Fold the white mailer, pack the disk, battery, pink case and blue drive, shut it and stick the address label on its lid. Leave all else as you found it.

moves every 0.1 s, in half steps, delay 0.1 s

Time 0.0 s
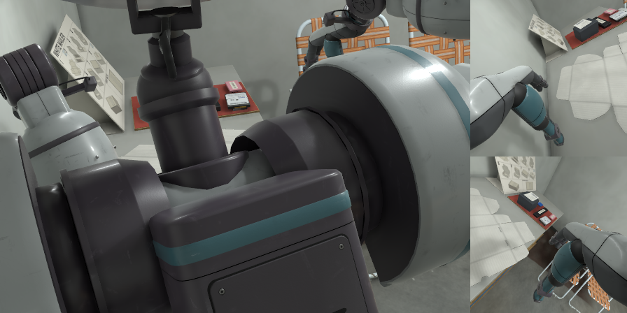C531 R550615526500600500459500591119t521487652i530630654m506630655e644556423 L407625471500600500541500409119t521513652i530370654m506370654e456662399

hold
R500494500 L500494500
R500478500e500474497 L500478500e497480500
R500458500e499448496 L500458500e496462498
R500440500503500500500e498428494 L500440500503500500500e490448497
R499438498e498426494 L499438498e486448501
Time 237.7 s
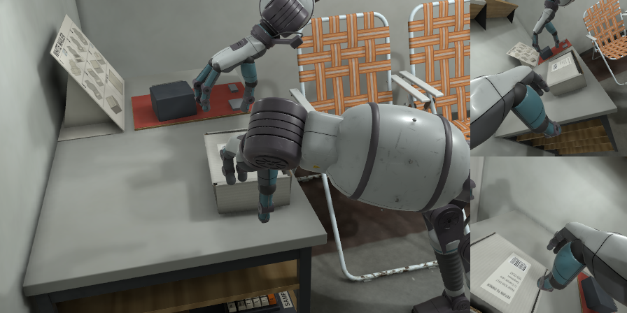C531 R492626531479598495406479474077t521509653i530606655m506607654e550587651 L502633443494598516538517409090t522497653i530387655m505387654e620603400

R571476599502476496500e575456624
R574478600501474494500e584452619
R572482601501474494500e594448619
R568482599501476494500e600444610
R559484584499480496500
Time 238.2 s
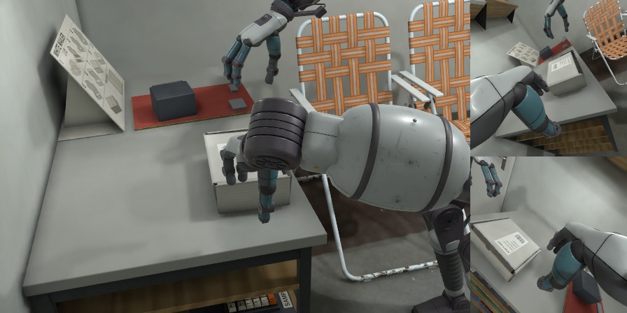C531 R511619558482598492414481452077t521509653i530606655m506607654e575573687 L502633443494598516538517409090t522497653i530387655m505387654e620603400

R547490562499486496500
R526496533500492497500
hold
hold
hold
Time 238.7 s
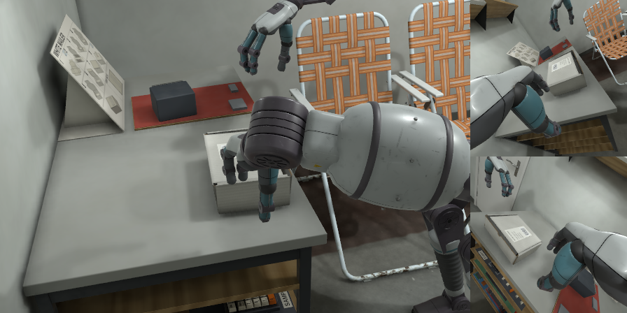C531 R518618566484598491418482446077t521509653i530606655m506607654e585568695 L503633443494598516538517409090t522497653i530387655m505387654e620603400

hold
hold
R501500502
hold
hold
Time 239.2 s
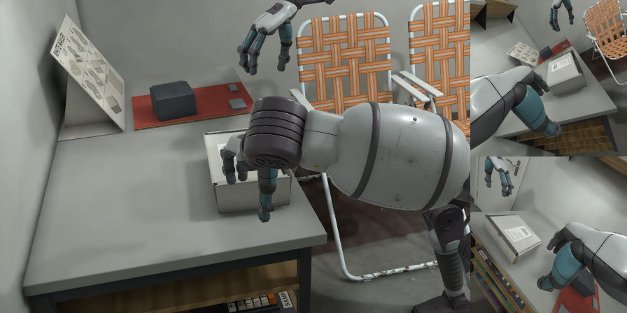C531 R518618566484598491417482447077t521509653i530606655m506607654e585568695 L503633443494598516538517409090t522497653i530387655m505387654e620603400

hold
hold
hold
hold
hold
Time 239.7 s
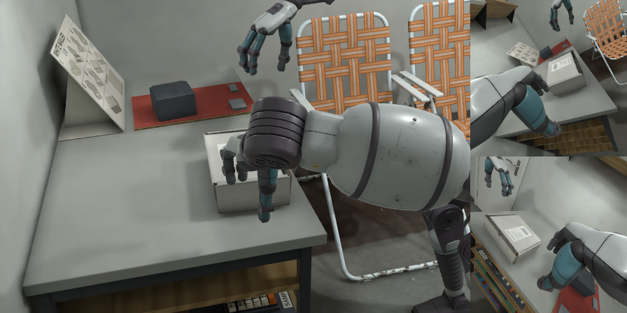C531 R518618566485598491417482447077t521509653i530606655m506607654e585568695 L503633443494598516538517409090t522497653i530387655m505387654e620603400

hold
hold
hold
hold
hold
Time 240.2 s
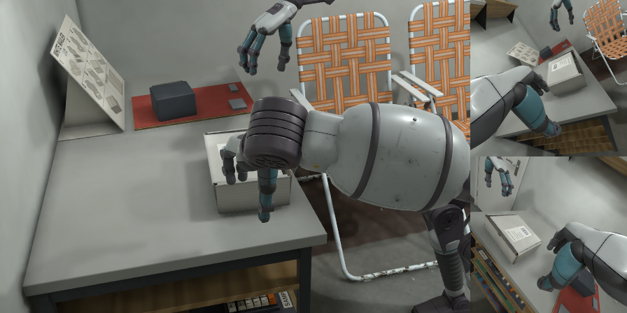C531 R518618566485598491417482447077t521509653i530606655m506607654e585568695 L502633443494598516538517409090t522497653i530387655m505387654e620603400

done
